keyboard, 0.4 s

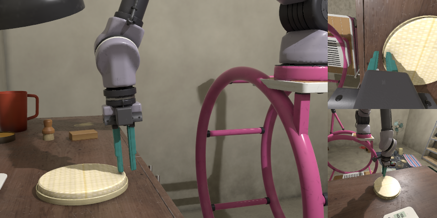R -82 232 721, 7 100 2, -96 7 -26, 16. Camera 275, 0 15 99, 100 0 0

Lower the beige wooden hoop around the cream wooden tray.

> d3 r31 w3 j1 z16
